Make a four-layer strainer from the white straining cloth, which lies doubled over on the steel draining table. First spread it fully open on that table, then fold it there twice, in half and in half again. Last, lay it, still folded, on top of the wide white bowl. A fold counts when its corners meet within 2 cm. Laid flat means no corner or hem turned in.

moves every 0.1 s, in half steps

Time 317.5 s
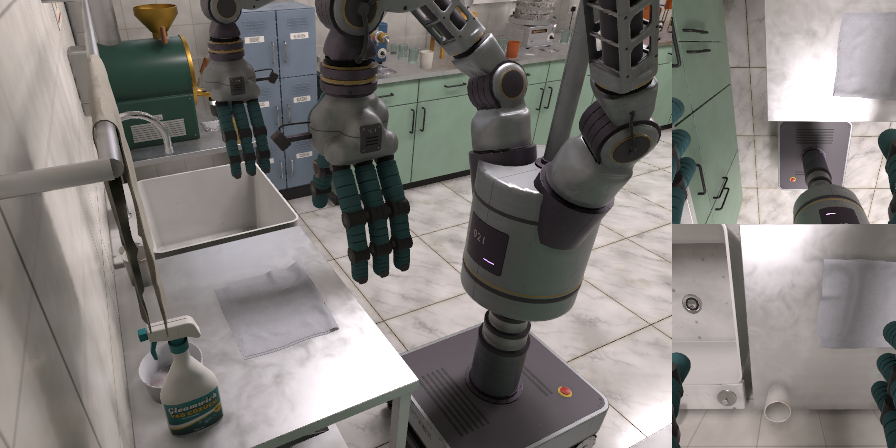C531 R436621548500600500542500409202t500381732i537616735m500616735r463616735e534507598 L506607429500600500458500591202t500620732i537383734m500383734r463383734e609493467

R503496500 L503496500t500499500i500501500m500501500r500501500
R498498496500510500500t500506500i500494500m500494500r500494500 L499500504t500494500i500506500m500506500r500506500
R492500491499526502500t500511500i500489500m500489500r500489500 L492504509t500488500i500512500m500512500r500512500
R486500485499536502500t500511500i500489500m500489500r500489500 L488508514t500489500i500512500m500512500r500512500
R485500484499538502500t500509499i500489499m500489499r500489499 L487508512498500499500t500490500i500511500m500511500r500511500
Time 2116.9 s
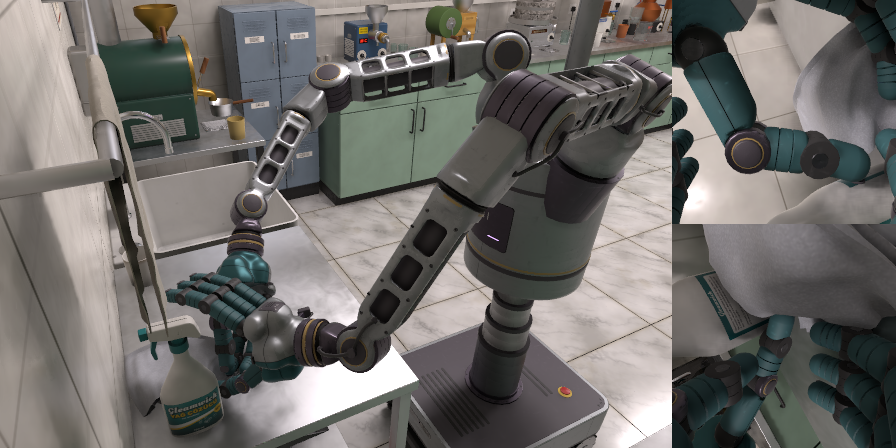C531 R448692431499559420527578557055t500457732i537539735m500541735r463540734e499591589 L435675429411530534521594473202t500617732i537386735m500386735r463386735e574557425

L496502502
Ri500507500 L497502503
L500502503
L500502503
L502500501
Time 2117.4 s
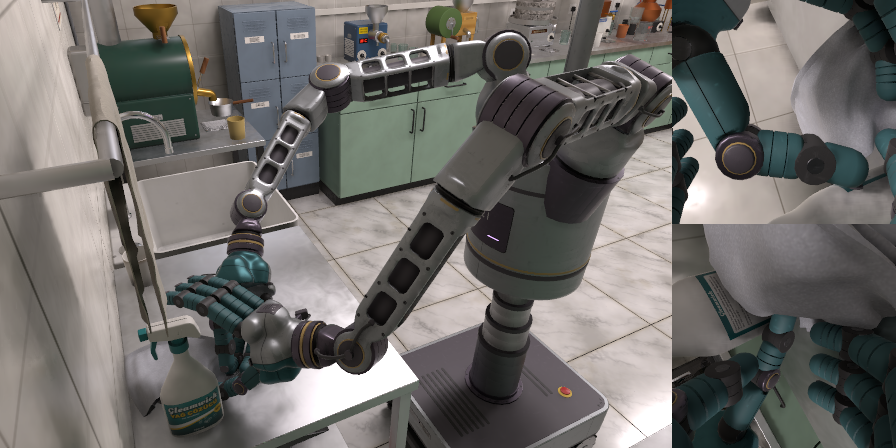C531 R448692431499559419527578557055t500457732i537540734m500541735r463540734e499592589 L434676430411530534521594473202t500616732i537386735m500386735r463386735e573559425

Ri500507501 L502500501t500500499
L502500501t500501499
Ri500508502 L502500501
hold
Lt500503499
Ri500507501
Lt500504499
hold
Ri500506501 Lt500504498
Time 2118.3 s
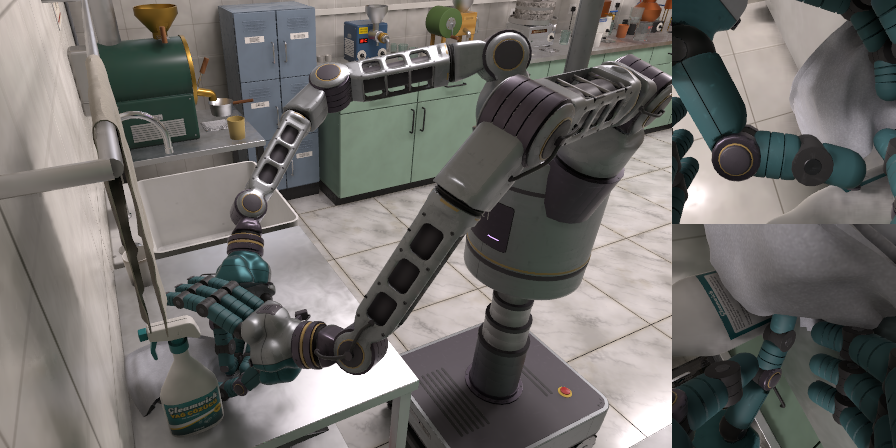C531 R448692431499559420527578557055t500457732i537541735m500541735r463540734e499592589 L434676430411530534521594472200t500615732i537386735m500386735r463386735e573559425

Lt500504498
L504500501t500505498
L507500504
L509500502
L509500502t500505498
L509500502t500506498
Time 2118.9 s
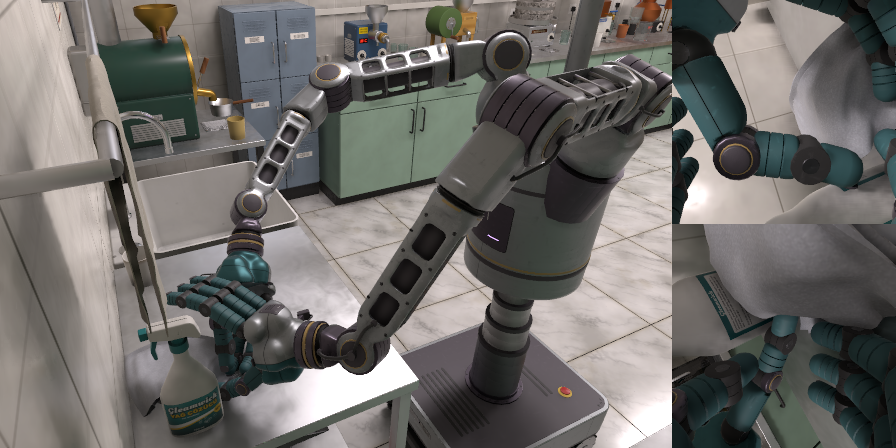C531 R448692431499559420527578557055t500457732i537540735m500541735r463540734e499592589 L435676430411530534521594472201t500615732i537386735m500386735r463386735e573559425

L509500502
L509500502
Ri500506501 L509500502t500506498
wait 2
Lt500506498
hold
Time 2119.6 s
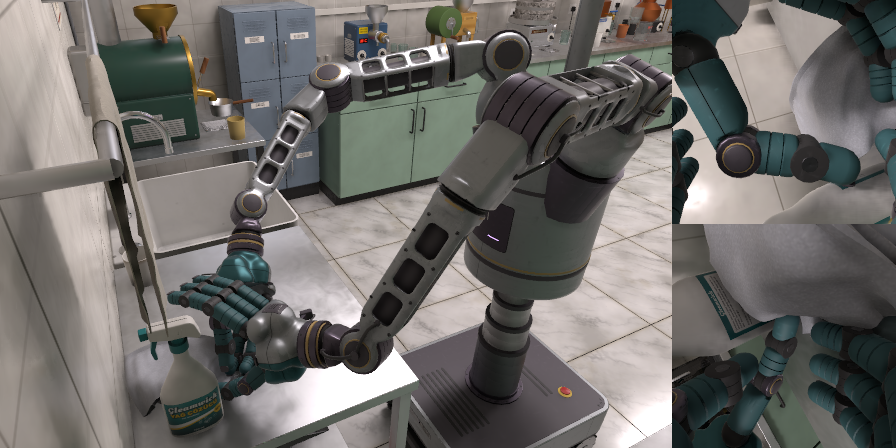C531 R448692431499559420527578557055t500457732i537540735m500541735r463540734e499592589 L436676430411530534520594472202t500616732i537386735m500386735r463386735e574558425

L504502501
L506502502
Ri500505500 L509502502
L510502504t500506497
L510502504
Ri500506501 L509502502
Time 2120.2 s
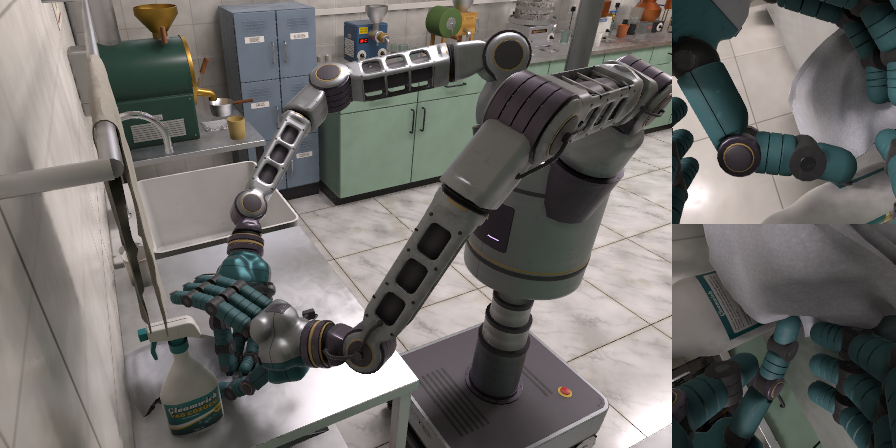C531 R448692431499559420527578557055t500457732i537540734m500541735r463540734e499592589 L437676430411530534520594472201t500616732i537386735m500386735r463386735e575557424

L509502502
L509502502
L509502502
hold
L506502502t500507498
hold
Ri500507501
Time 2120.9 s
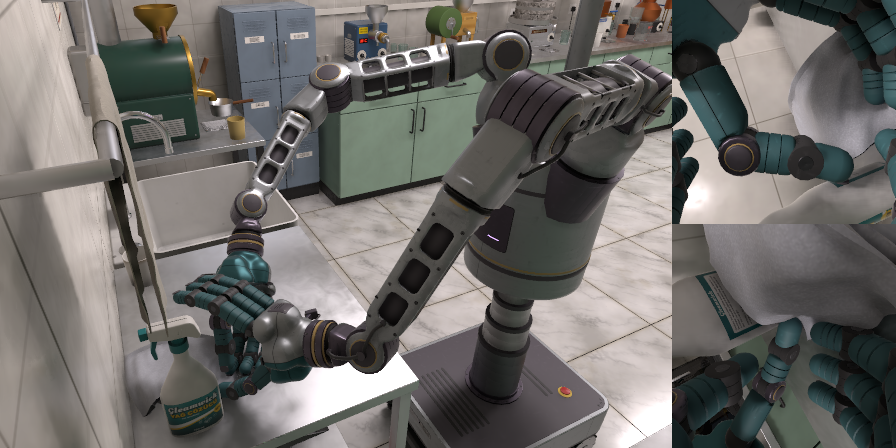C531 R448692431499559420527578557055t500457732i537540734m500541735r463540734e499592589 L438676430411529534520594472201t500616732i537386735m500386735r463386735e575557424

L504502501
R502498504 Lt500507497
R502494504
R503490505
R505486507t500497500i500507501m500502500r500502500 Lt500508497
R508484509495496496500
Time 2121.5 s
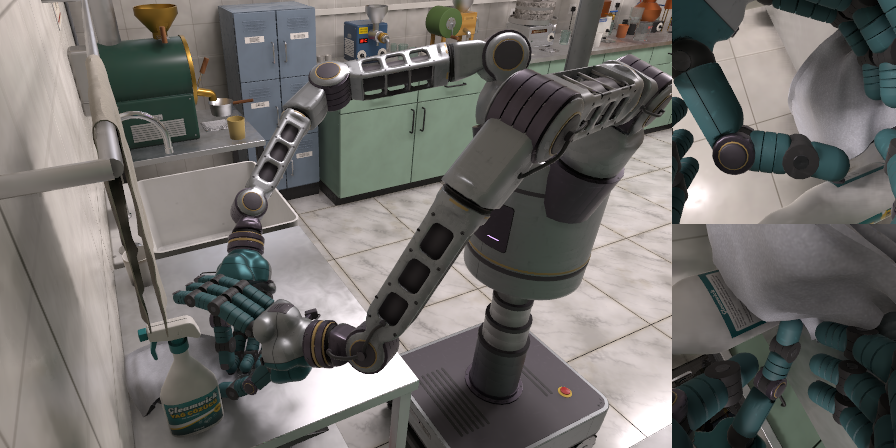C531 R449691432499559419527578557056t500457732i537546735m500541735r463541734e499590591 L438676430411530534520594472201t500616732i537386735m500386735r463386735e575557424

R512480513494490495500i500499500r500502500
R515484516492484493500i500496499
R517490514491484492500i500495499
R522496508
R521498503496496499500
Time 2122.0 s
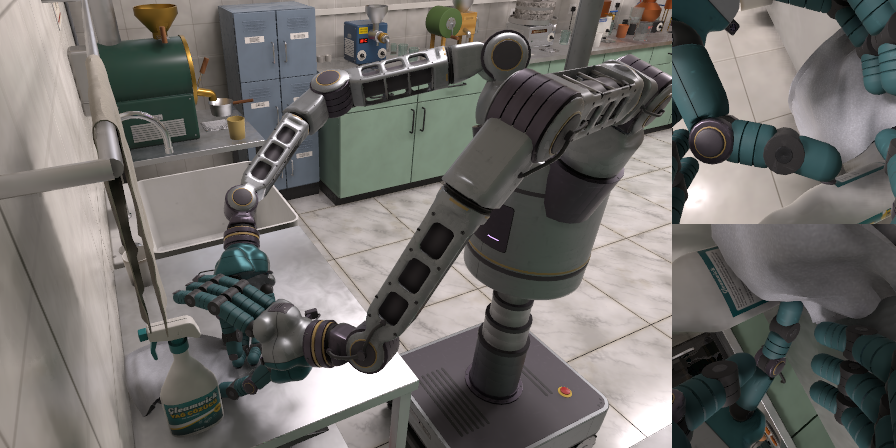C531 R453688435511555417526579556060t500454732i537544735m500542735r463543734e500597594 L439676430411530534521594472202t500616732i537386735m500386735r463386735e575556424

R516496500
hold
hold
Lt500508496
R501498498
